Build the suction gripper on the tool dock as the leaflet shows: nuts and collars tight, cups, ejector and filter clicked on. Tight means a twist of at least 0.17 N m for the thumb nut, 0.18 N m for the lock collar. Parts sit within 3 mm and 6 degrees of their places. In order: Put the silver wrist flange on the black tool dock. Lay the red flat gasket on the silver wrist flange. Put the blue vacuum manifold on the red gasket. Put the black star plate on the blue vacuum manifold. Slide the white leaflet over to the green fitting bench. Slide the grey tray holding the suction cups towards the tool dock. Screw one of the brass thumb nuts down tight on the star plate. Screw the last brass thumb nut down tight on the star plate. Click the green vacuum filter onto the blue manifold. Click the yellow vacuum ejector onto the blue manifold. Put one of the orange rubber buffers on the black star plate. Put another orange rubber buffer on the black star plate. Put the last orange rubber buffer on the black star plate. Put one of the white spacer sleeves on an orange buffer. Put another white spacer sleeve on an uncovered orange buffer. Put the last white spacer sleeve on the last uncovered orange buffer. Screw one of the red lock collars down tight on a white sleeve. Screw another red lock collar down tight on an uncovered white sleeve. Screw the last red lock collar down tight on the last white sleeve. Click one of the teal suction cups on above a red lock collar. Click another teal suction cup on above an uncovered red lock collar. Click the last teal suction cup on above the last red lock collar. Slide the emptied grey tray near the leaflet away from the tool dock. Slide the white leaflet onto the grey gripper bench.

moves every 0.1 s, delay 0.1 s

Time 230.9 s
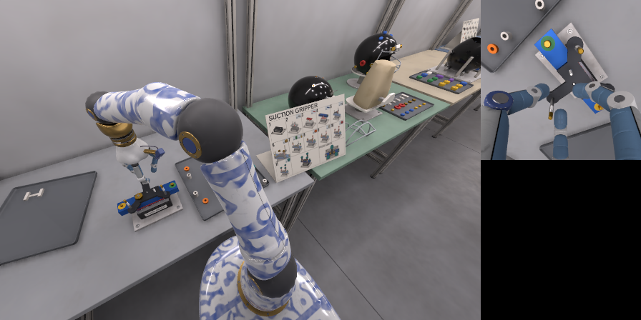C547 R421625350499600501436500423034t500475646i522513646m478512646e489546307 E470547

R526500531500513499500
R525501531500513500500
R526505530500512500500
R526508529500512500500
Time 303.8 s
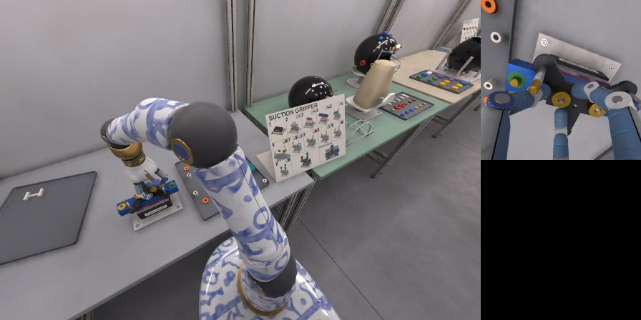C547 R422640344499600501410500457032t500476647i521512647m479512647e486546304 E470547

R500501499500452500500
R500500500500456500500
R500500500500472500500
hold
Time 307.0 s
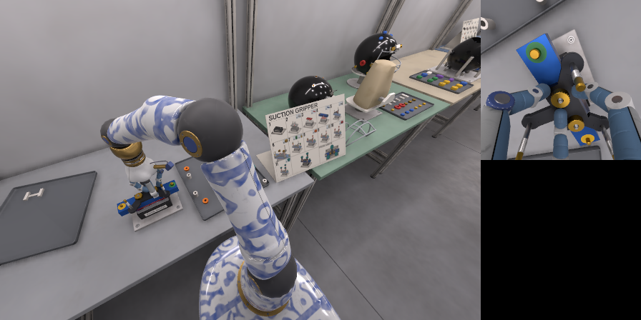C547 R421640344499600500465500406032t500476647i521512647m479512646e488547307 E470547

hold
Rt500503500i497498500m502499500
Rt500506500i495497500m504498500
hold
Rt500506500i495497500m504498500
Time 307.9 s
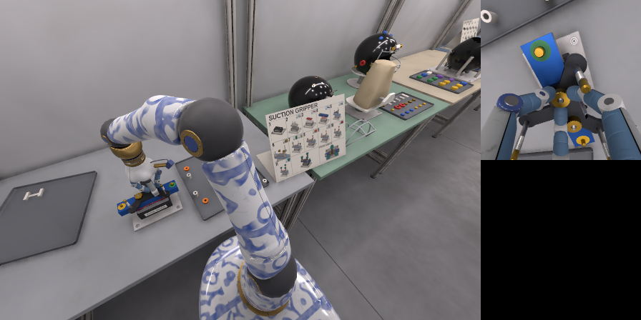C547 R421640344499600500466500406017t500484647i514508647m484509647e488547307 E470547

R500500500500538500500t500509497i491495495m507496496
R500500500500545500500t500513496i487493493m511493493
R500500500500547500500t500512495i486492492m512493493
R500500499500548500500
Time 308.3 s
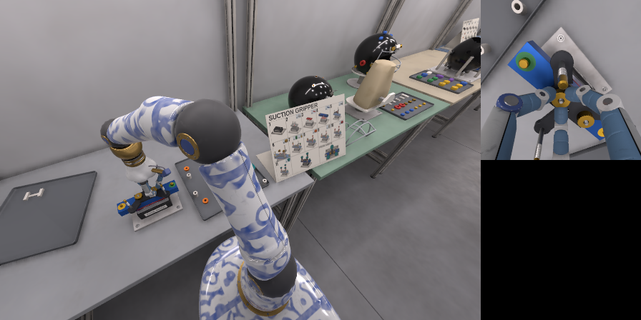C547 R422640344499600501427500432014t500485646i513507646m486508646e487547305 E470547

R500500500500544500500
R499499500500527500500i486494492
R500499500500509500500
hold
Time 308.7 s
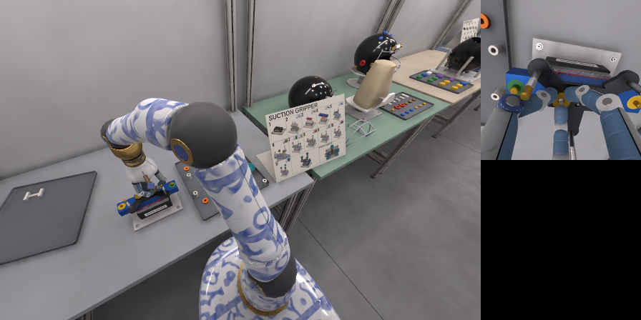C547 R422640343500600501401500485012t500487646i512506646m487508645e486546303 E470547

hold
Rt500507496i489495494m508496495
Rt500503499i496498499m503499499
Rt500499500i501500500m499500500
Rt500499500i501501500m499501500
Rt500498500i502501500m499501500
Rt500498500m498501500
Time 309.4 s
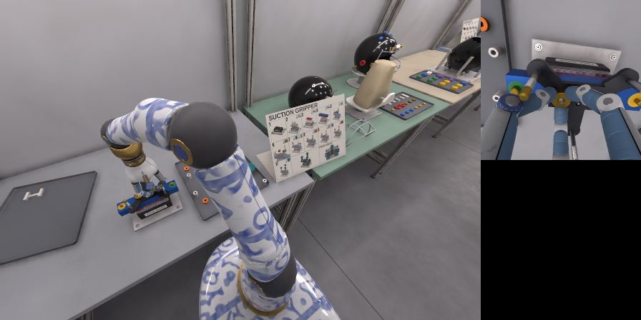C547 R422640343500600501401500486016t500485647i514507647m485509646e486546303 E470547

R500500500t500493500i505503500m495503500
Rt500492500i506504500m494504501
Rm496502501
hold
Rm499500500
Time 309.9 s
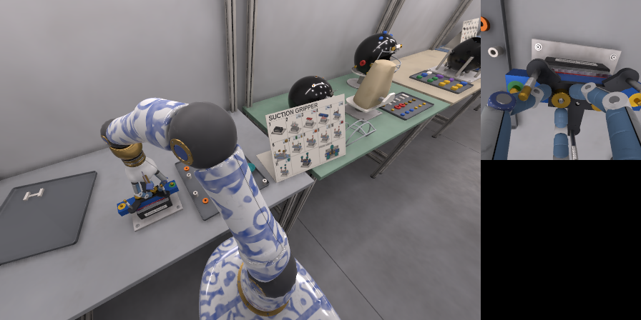C547 R422640343500600501401500486029t500477647i519510647m480512646e486546303 E470547

hold
hold
R500500500500480500500i500501500
R500500500500460500500
R500500500500453500500e501500503
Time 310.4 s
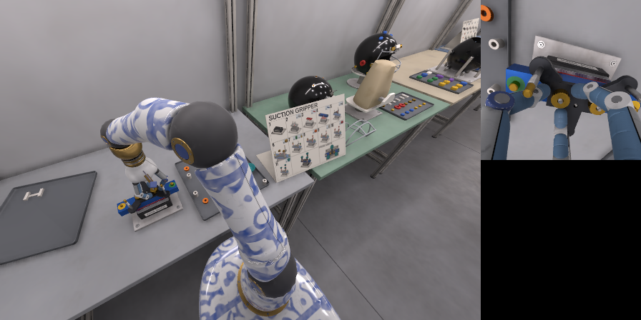C547 R422640343499600501410500457031t500476647i520512647m479512646e487546304 E470547

R500500500500453500500
R500500500500452500500
R501500501500456500500
R501500500500473500500
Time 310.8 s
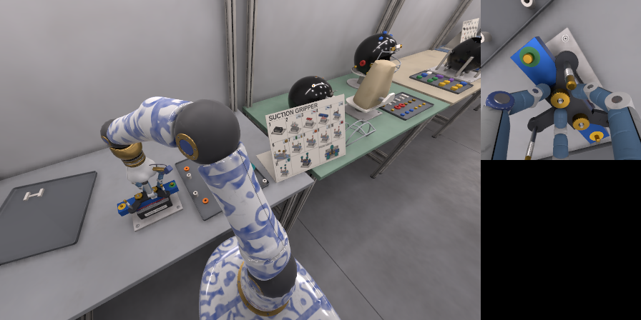C547 R421640344499600500458500409031t500476647i520512647m479512646e487547306 E470547

hold
hold
R500500500500500500500
hold
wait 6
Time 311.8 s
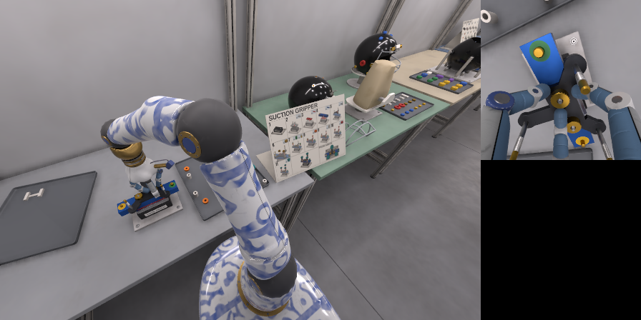C547 R421640343499600500466500406031t500476647i520512647m479512646e488547307 E470547

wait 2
Rt500502500i499499500m501500500
Rt500505500i496497500m504498500
Rt500505500
Rt500501500i496497500m504498500
Ri496497500m504498500
R499500500i496497500m504498500
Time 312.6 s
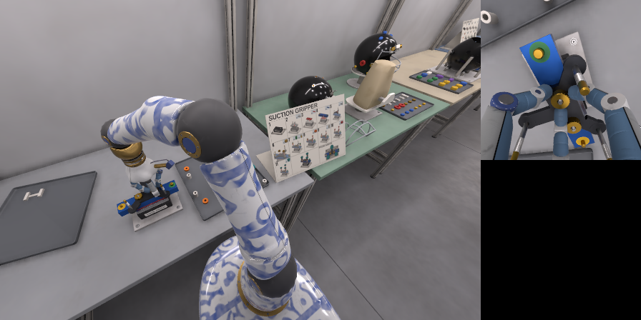C547 R421640343499600500466500406024t500478647i516509647m483510647e488547307 E470547

Ri496498500m504497500
Ri495497500m505497500
Rt500502499i499500499m501499499
Rt500506498i494497497m506497497
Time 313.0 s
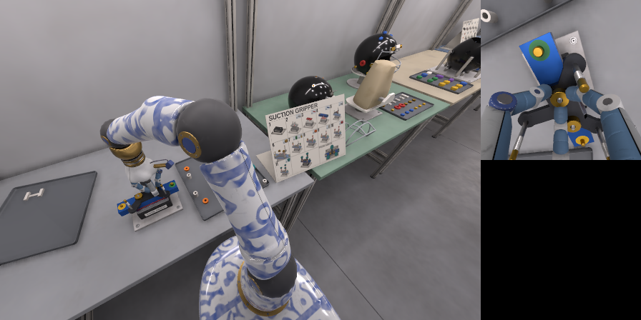C547 R421640343499600500466500406019t500478647i513507647m486508647e488547307 E470547

Rt500510496i489494494m511494494
Rt500512495i486492492m514492492
R501500501t500510496
hold
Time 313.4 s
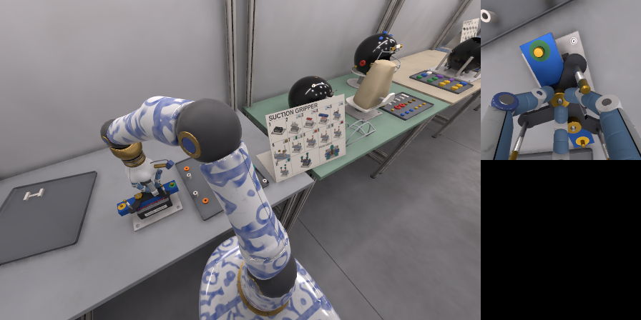C547 R421640344499600500466500406013t500483645i511507646m488508646e488547307 E470547

hold
R500500501
hold
R500500501501507500500
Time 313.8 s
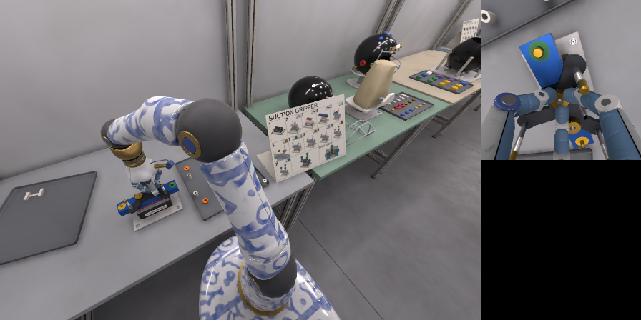C547 R421640343499600500466500406011t500485645i510506645m489508646e488547307 E470547

R500500501501525500500
R500500501500541500500
R499500502500547500500
R500500502500549500500m511490493
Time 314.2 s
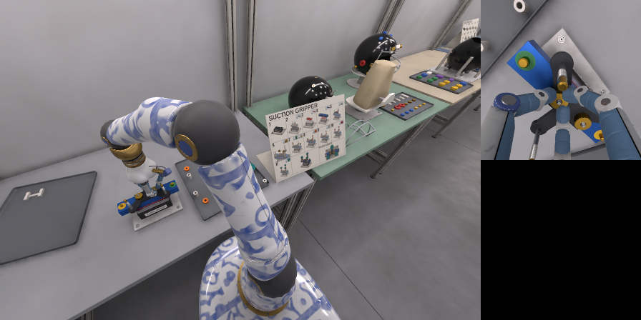C547 R422640343500600501424500435011t500485645i511504645m490510646e486547305 E470547

R500500502500549500500
R501500502500541500500
R501500502501523500500
hold
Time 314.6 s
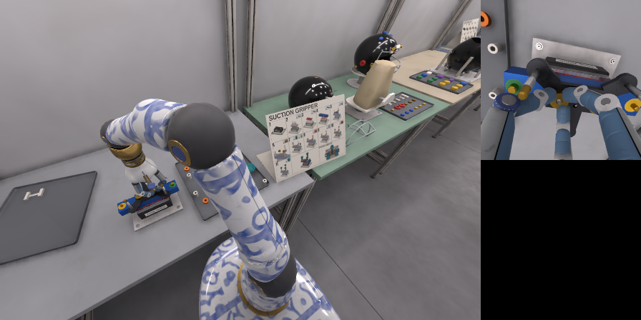C547 R422640343500600501401500483011t500485645i511504645m490510646e485547303 E470547

R501500502500502500500
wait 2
Rt500504498i492497496m506494496
Rt500501500i499499500m501499500
Rt500499500i501500500m499500500
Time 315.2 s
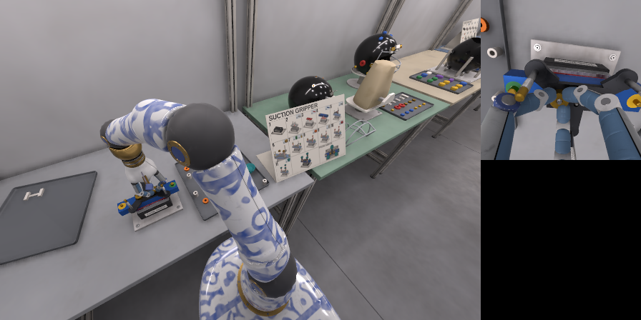C547 R422640343500600501401500486011t500485645i511504645m490510646e485547303 E470547

R501500501t500498500i501501500m498500500
Rt500497500i502502499m496501500
Rt500495500i504503499m495501500
Rt500494501i507505500m493502500
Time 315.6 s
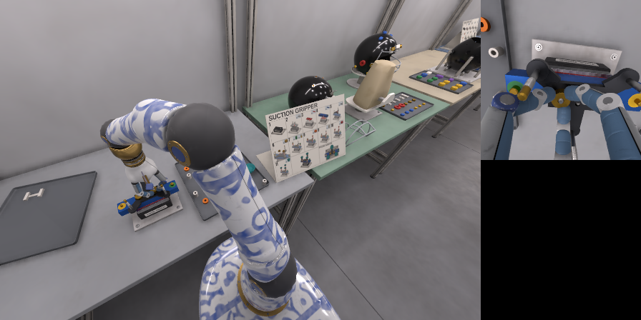C547 R422640343500600501401501486017t500483645i514506646m488512646e485546303 E470547

Ri506505501m494501500
Rt500497501m495500501
hold
hold
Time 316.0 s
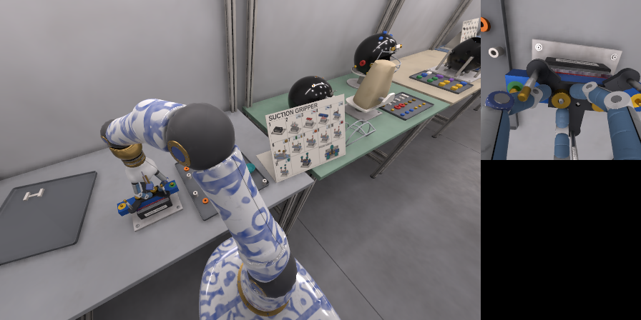C547 R422640343500600501401501486030t500477646i520511646m481512646e485546303 E470547

hold
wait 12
R500500500500480500500
R500500500500460500500
R501500500500453500500
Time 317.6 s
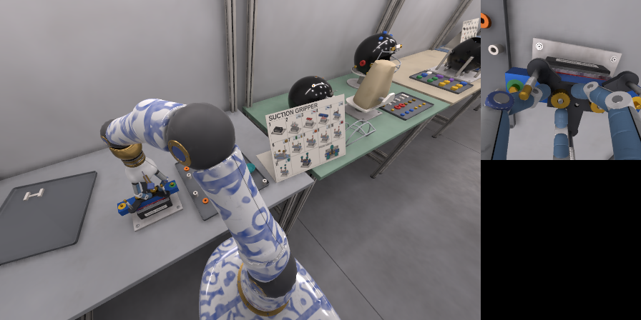C547 R422640343500600501403500474032t500477646i521512646m479512647e485547303 E470547

R500500499500452500500
R500500498500452500500
R500500500500455500500
R501500500500472500500
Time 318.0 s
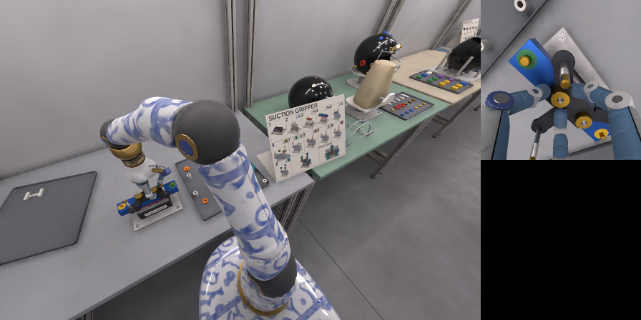C547 R421640343499600501444500417032t500477646i521512646m479512647e487547306 E470547

hold
R500500500
hold
hold
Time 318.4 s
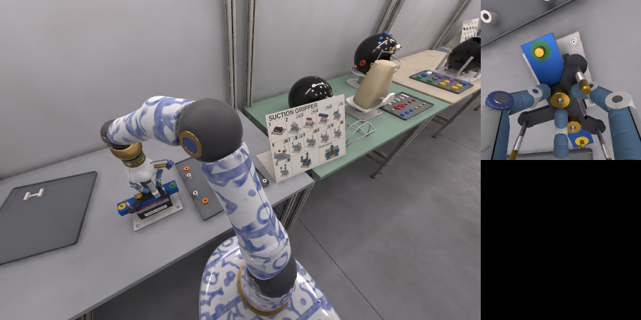C547 R421640344499600501466500406031t500477646i521512646m480512647e488547307 E470547

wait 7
Rm500499500
Rt500504500i496498500m504497500
hold
Ri496498500m505497500
Rt500504500i496498500m505497500
